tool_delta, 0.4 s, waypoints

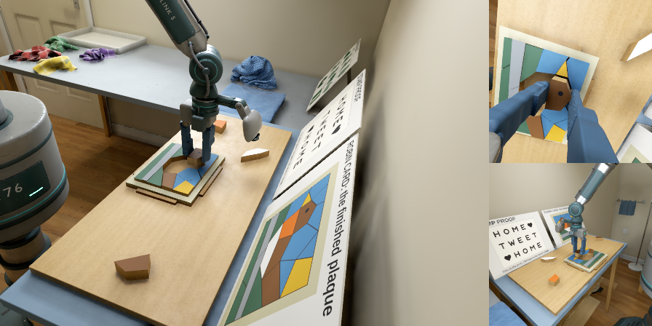R -66 482 698, 0 100 0, 95 0 -33, 36. Camera 554, 5 58 81, 100 -9 0

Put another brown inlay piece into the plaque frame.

R501499503499500501496
